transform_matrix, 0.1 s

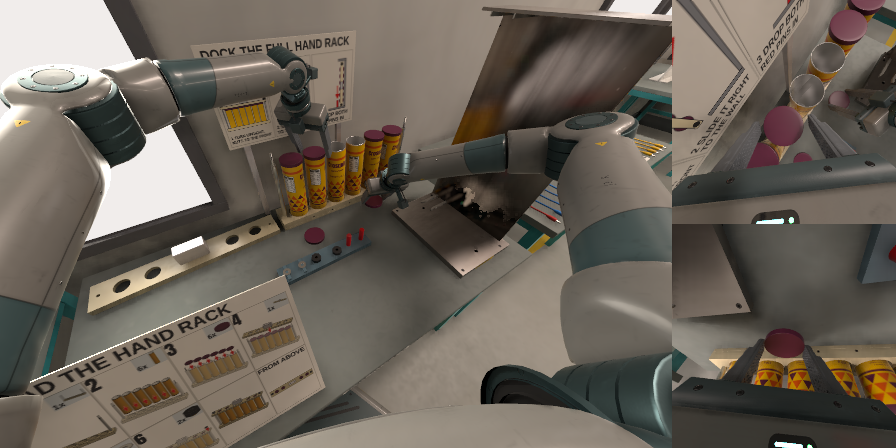R 749 -295 57, 53 2 -85, -4 100 0, 71. L 791 -85 259, 35 -21 -91, -51 -86 0, 88. Base. Camera 137 -19 623, 66 -14 -74, -21 -98 0
right matrix: -0.847 -0.038 0.530 0.749 -0.034 0.999 0.017 -0.295 -0.531 -0.004 -0.848 0.057; gripper: 0.071
left matrix: 0.783 -0.514 0.350 0.791 -0.468 -0.858 -0.212 -0.085 0.409 0.003 -0.912 0.259; gripper: 0.088
base: 0.000 0.000 0.000

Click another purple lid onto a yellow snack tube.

right matrix: -0.845 0.082 0.528 0.750 0.068 0.997 -0.045 -0.292 -0.530 -0.002 -0.848 0.131; gripper: 0.060
left matrix: 0.792 -0.490 0.363 0.753 -0.446 -0.871 -0.204 -0.090 0.416 0.000 -0.909 0.285
